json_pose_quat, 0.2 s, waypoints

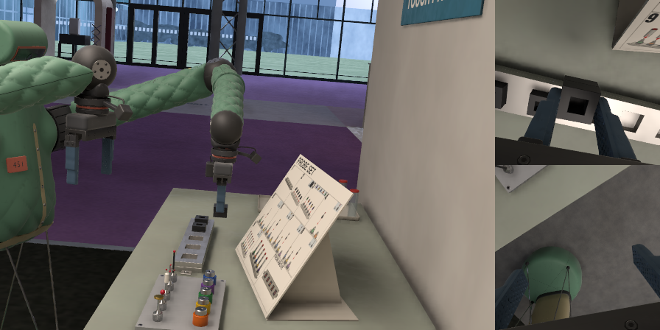R 599 -374 1094, 0 0 -100, 0 -100 0, 110. L 711 73 949, 0 0 -100, 34 -94 0, 35. Base. Camera 1301 -1466 1375, -32 93 -19, 94 34 8
{"right": {"position": [0.599, -0.374, 1.094], "rotation": [0.001, -1.000, 0.000, 0.000], "gripper": 0.110}, "left": {"position": [0.711, 0.073, 0.949], "rotation": [0.000, -0.985, -0.173, 0.000], "gripper": 0.035}, "base": [0.000, 0.000, 0.000]}

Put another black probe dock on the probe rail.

{"right": {"rotation": [0.000, -1.000, 0.000, 0.000]}, "left": {"position": [0.681, 0.038, 0.929], "rotation": [0.001, -0.987, -0.164, 0.001], "gripper": 0.025}}
